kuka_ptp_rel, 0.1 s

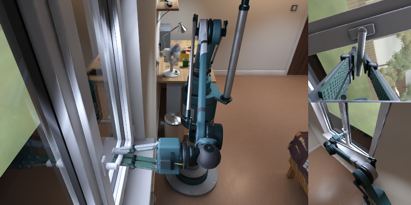R joints -39 46 115 -89 84 16, 1036 432 1444, 71 -70 -1, -18 -20 96, 18. Torso joints 319. Camera 1288 915 2032, -54 -62 -57, -75 66 -2

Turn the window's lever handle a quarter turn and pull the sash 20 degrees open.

PTP_REL {A1 -0.01, A2 -0.10, A3 -0.22, A4 -0.07, A5 0.10, A6 -2.99}
GRIP(0.0)
